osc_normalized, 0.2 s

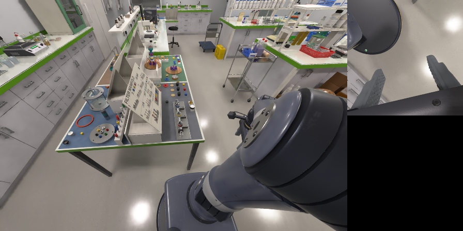R 255 -194 256, 0 0 -100, 94 -34 0, 68. Base. Head -6 49. Camera 17 145 751, 65 -7 -75, -11 -99 0

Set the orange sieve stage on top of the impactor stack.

[0.000, -0.005, -0.001, 0.000, 0.000, 0.000, -0.24, 0.000, -0.260, 0.003, 0.000, 0.000]
